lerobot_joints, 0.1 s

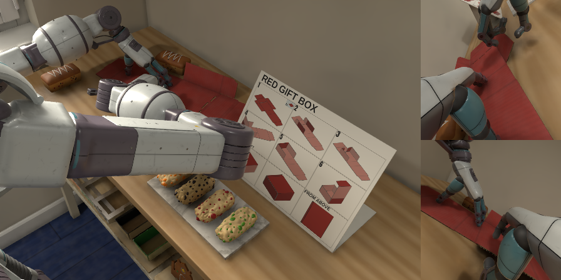R joints 69 23 -98 106 -2 -77 94, 634 111 44, 37 5 -93, 92 12 38, 30, tips 24 23 134, 24 93 136, 8 54 93. L joints 42 31 -24 75 68 -75 -70, 745 269 14, 17 5 -98, -23 97 1, 119, tips 18 17 150, 33 -152 143, 8 -158 149. Torso joints 565. Base. Camera -119 -759 938, 56 46 -68, 64 -77 0
{"right_j1.pos": 68.8, "right_j2.pos": 22.7, "right_j3.pos": -98.3, "right_j4.pos": 105.6, "right_j5.pos": -1.6, "right_j6.pos": -76.7, "right_j7.pos": 94.2, "right_grip.pos": 25, "right_thumb_x.pos": 24.1, "right_thumb_y.pos": 23.2, "right_thumb_z.pos": 134.4, "right_index_x.pos": 24.5, "right_index_y.pos": 93.1, "right_index_z.pos": 136.4, "right_middle_x.pos": 8.2, "right_middle_y.pos": 54.3, "right_middle_z.pos": 93.1, "left_j1.pos": 41.5, "left_j2.pos": 30.7, "left_j3.pos": -23.6, "left_j4.pos": 75.3, "left_j5.pos": 67.6, "left_j6.pos": -75.3, "left_j7.pos": -70.1, "left_grip.pos": 100, "left_thumb_x.pos": 17.5, "left_thumb_y.pos": 17.2, "left_thumb_z.pos": 150.2, "left_index_x.pos": 32.6, "left_index_y.pos": -151.9, "left_index_z.pos": 142.8, "left_middle_x.pos": 8.1, "left_middle_y.pos": -158.1, "left_middle_z.pos": 149.0, "t1.pos": 565.1, "forward.pos": 0.0, "left.pos": 0.0, "turn_left.pos": 0.0}

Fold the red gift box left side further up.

{"right_j1.pos": 69.0, "right_j2.pos": 22.6, "right_j3.pos": -98.2, "right_j4.pos": 105.3, "right_j5.pos": -1.4, "right_j6.pos": -76.4, "right_j7.pos": 94.0, "right_grip.pos": 25, "right_thumb_x.pos": 24.3, "right_thumb_y.pos": 23.4, "right_thumb_z.pos": 134.5, "right_index_x.pos": 24.5, "right_index_y.pos": 93.1, "right_index_z.pos": 136.4, "right_middle_x.pos": 8.2, "right_middle_y.pos": 54.5, "right_middle_z.pos": 92.4, "left_j1.pos": 42.1, "left_j2.pos": 30.4, "left_j3.pos": -24.6, "left_j4.pos": 74.1, "left_j5.pos": 66.4, "left_j6.pos": -75.5, "left_j7.pos": -70.0, "left_grip.pos": 100, "left_thumb_x.pos": 19.4, "left_thumb_y.pos": 14.8, "left_thumb_z.pos": 151.3, "left_index_x.pos": 32.5, "left_index_y.pos": -152.1, "left_index_z.pos": 143.0, "left_middle_x.pos": 8.9, "left_middle_y.pos": -150.8, "left_middle_z.pos": 152.6, "t1.pos": 563.9, "forward.pos": -0.1, "left.pos": 0.0, "turn_left.pos": 0.0}
